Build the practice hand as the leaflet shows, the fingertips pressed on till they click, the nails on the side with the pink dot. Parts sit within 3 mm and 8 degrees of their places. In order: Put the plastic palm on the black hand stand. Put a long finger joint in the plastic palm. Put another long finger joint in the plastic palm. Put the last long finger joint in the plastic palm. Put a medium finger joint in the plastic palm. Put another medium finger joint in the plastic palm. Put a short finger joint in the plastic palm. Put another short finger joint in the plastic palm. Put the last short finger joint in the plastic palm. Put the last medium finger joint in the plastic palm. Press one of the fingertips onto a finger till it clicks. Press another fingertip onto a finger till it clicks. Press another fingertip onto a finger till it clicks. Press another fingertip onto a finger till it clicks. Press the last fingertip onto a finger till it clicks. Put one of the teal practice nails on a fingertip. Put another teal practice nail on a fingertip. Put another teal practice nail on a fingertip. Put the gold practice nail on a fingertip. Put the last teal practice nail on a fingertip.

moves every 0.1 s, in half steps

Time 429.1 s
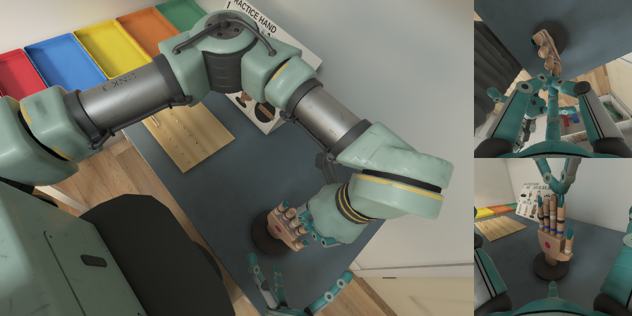C562 R541628258515500599586550487142t500391627i596555629m404555629e515633132 L547608273500600499576500566000t500503645i505498646m495498646e498553323

L496502500t500482488i474514479m526515478
L496502500t500485491i478511485m522512484
L496504500t500489494i483508489m517509488
Lt500493497i488506494m512506493
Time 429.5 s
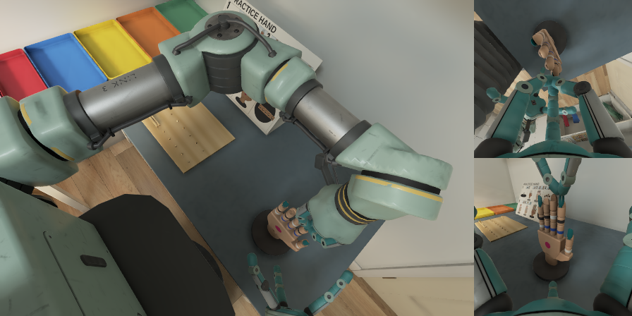C562 R541628258515500599586550487142t500391627i596555629m404555629e515633132 L547609273501600499576500566000t500504646i506498647m495498647e498553323

L498498500t500496498i492504496m508504495
hold
hold
L496498502
hold
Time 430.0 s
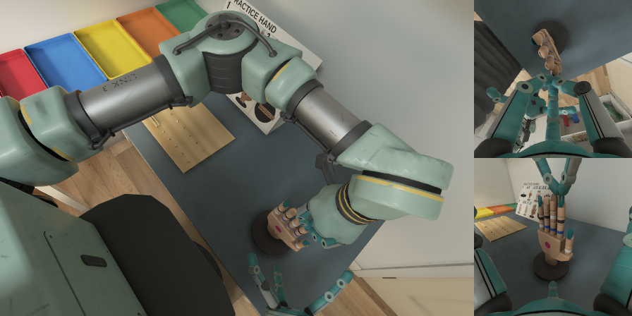C562 R541628258515500599586550487142t500391627i596555629m404555629e515633132 L547608273500600499576500565000t500505646i506497647m494497647e498553323

hold
L496492500t500496498i492503496m508504496
L496486500t500499499i496501498m504502498
L498476500t500503500i501499499m499499499
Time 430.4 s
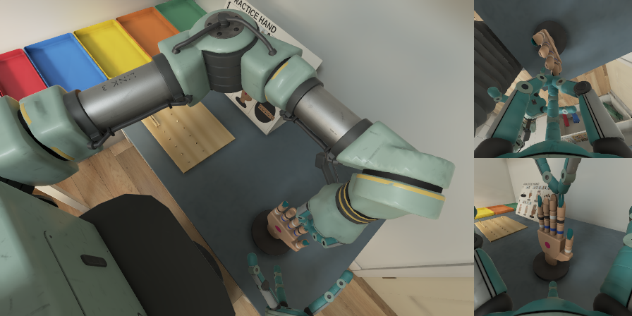C562 R541628258515500599586550487142t500391627i596555629m404555629e515633132 L547607273500600499576500565000t500505646i506497647m494497647e497553323

L496466504t500511500i508495499m492495499
L483464513t500513500i510494499m490494499
L468466528
L449476547
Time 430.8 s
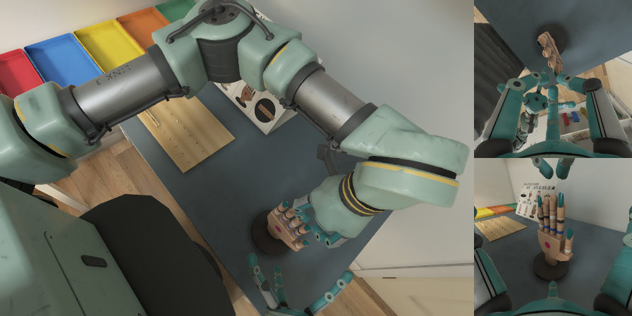C562 R541628258515500599586550487142t500391627i596555629m404555629e515633132 L545602275500600499576500565017t500517646i514492646m486492646e495549325

L436484562
L423492574
L417496579
L417500579
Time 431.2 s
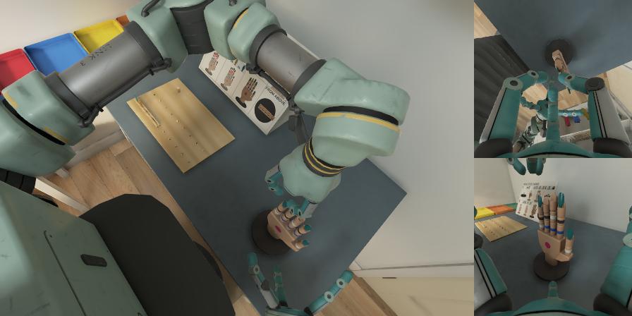C562 R541628258515500599586550487142t500391627i596555629m404555629e515633132 L532600288501600499576500566021t500519646i517491646m484491646e483548339

L419506575
L417512575
L415518577
L413522579
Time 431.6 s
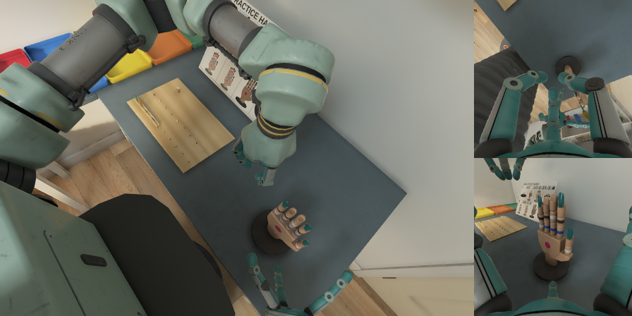C562 R541628258515500599586550487142t500391627i596555629m404555629e515633132 L517602303501600499576500566022t500519646i517491646m484491646e466550352

L413522579e399524552
L411522579
L411522579
L413524577
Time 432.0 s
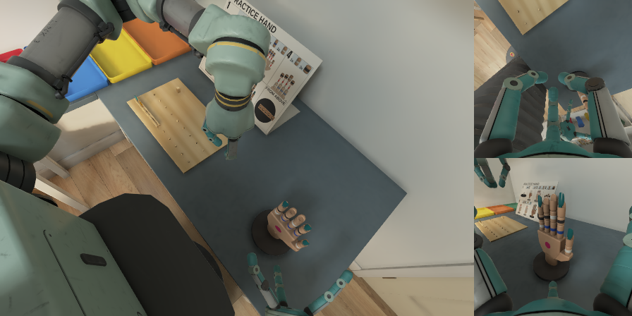C562 R541628258515500599586550487142t500391627i596555629m404555629e515633132 L500607318501600499576500566022t500519646i517491646m484491646e445554361

L417526575
L415528575502500502500
L411526575
L411526575
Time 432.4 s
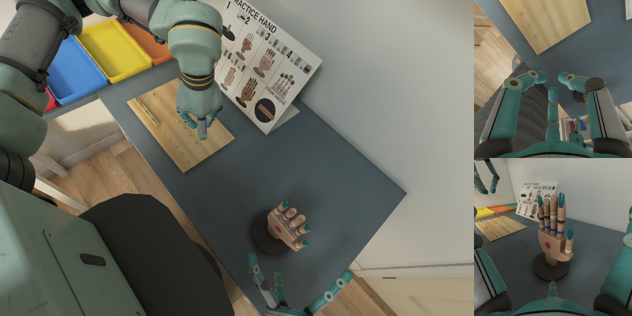C562 R541628258515500599586550487142t500391627i596555629m404555629e515633132 L484613332500600499576500565022t500519646i517491646m484491646e422558365

L411524577
L413526579
L413526579
L415524579
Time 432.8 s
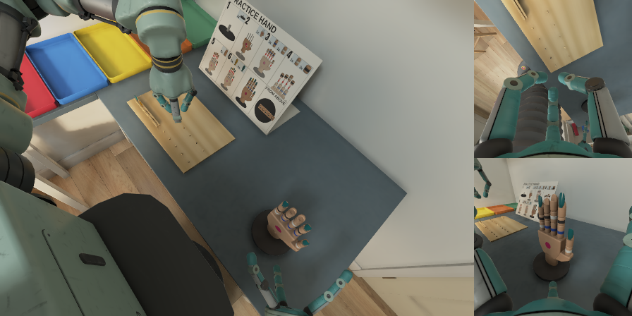C562 R541628258515500599586550487142t500391627i596555629m404555629e515633132 L468618347500600499576500565022t500519646i517491646m484491646e399561362

L417524579
L421524579
L423528579
L423530579
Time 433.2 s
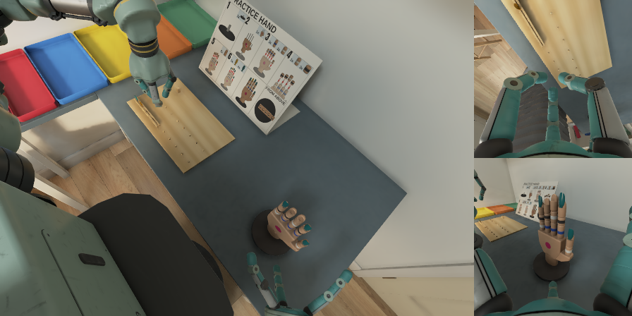C562 R541628258515500599586550487142t500391627i596555629m404555629e515633132 L453623362500600499576500565022t500519646i517491646m484491646e383565357

L421530579
L417534577
L415540573
L426552564
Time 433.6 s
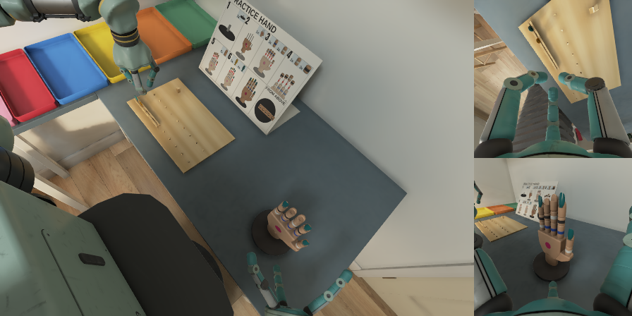C562 R541628258515500599586550487142t500391627i596555629m404555629e515633132 L437630378500600499576500565022t500519646i517491646m484491646e372568351

L441560551
L458564536
L471562522
L483558509
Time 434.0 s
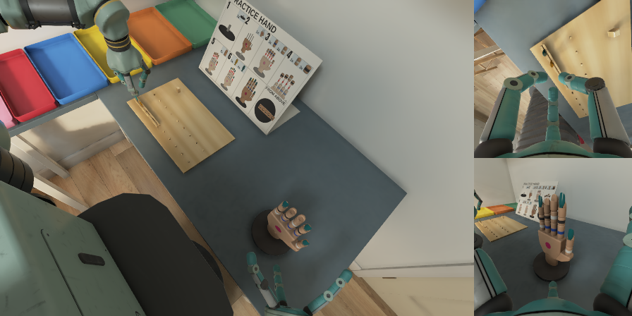C562 R541628259515500599586550487142t500391627i596555629m404555629e515633132 L428643386500600499576501565022t500519646i517491646m484491646e370570349

L490552501
L496542496
L498532496
L500520496
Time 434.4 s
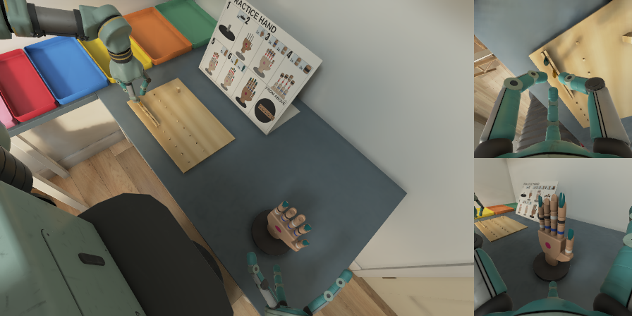C562 R541628258515500599586550487142t500391627i596555629m404555629e515633132 L427652386500600500576500565022t500519646i517491646m484491646e371571350

L500512498
hold
hold
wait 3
L502496496
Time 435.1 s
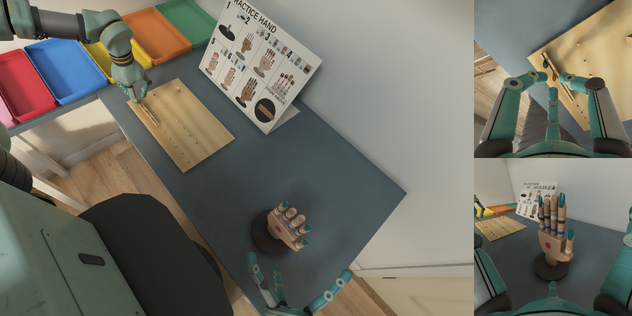C562 R541628258515500599586550487142t500391627i596555629m404555629e515633132 L427654386500600500576500565022t500519646i517491646m484491646e371571350

L502496494
hold
hold
hold
L500498496t500501500i501499500m499499500
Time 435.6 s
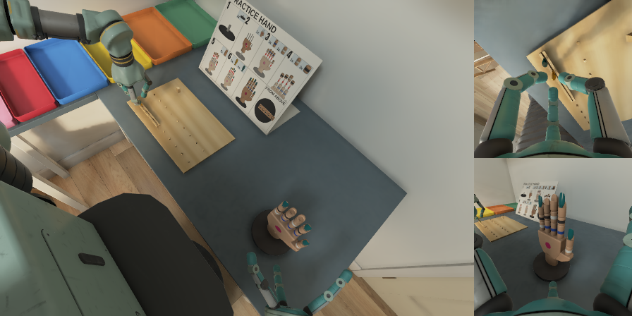C562 R541628258515500599586550487142t500391627i596555629m404555629e515633132 L427653386500600500576500565022t500519646i517491646m484491646e371571350

L500500496
L500504496
L498508498
L498510498
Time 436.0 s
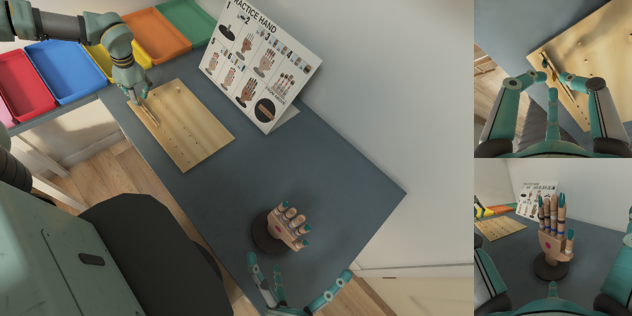C562 R541628258515500599586550487142t500391627i596555629m404555629e515633132 L427655386500600500576500566024t500520646i518490646m483490646e371571350

L500510496
L500510496
L500508498
L500506500
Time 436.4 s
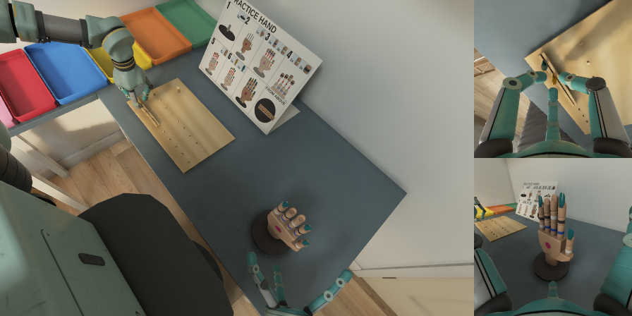C562 R541628258515500599586550487142t500391627i596555629m404555629e515633132 L427657386500600500576500565024t500520646i518490646m483490646e372572351

hold
L500500498
hold
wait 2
Lt500496500i496502500m504502500
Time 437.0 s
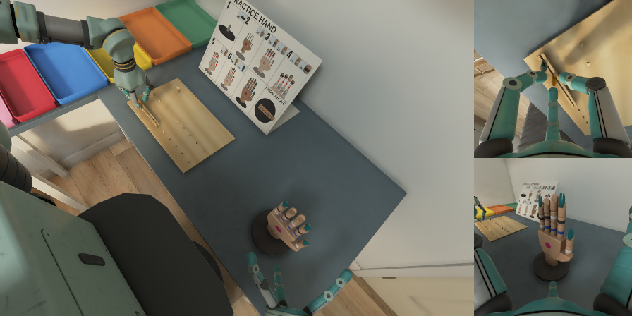C562 R541628258515500599586550487142t500391627i596555629m404555629e515633132 L427658386500600500576500565024t500520646i518490646m483490646e372572351

hold
Lt500496500m504502500
Lt500495500i496502500m504502500
Li496502500m504502500
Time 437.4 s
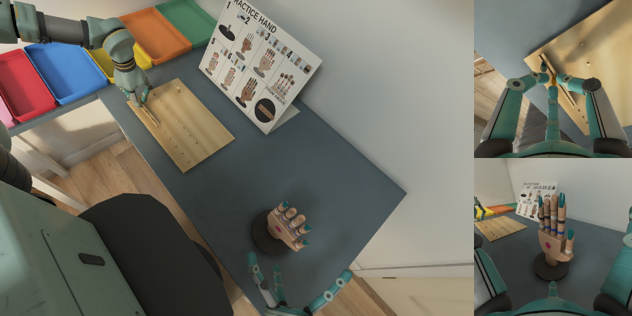C562 R541628258515500599586550487142t500391627i596555629m404555629e515633132 L427658386500600500576500565013t500514646i513493646m487493647e372572351

Lt500496500i496502500m504502500
Lt500495500i496502500m504503500
Li496502500m504503500
Lt500495500i496502500m505503500
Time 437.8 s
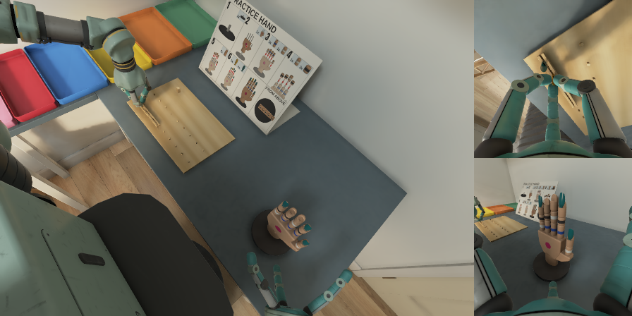C562 R541628258515500599586550487142t500391627i596555629m404555629e515633132 L427658386500600500576500565004t500509647i509495647m491495647e372572351

Lt500499500i496503500m503501500
Lt500498499i498502499m503502498
Lt500495497i494504496m507504495
Lt500491495i490505493m510507493
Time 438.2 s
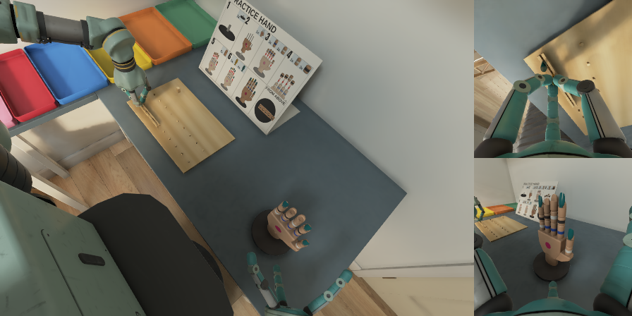C562 R541628258515500599586550487142t500391627i596555629m404555629e515633132 L427658386500600500576500565001t500509647i508496647m493496647e372572351

hold
Li491505494
hold
Li493506495
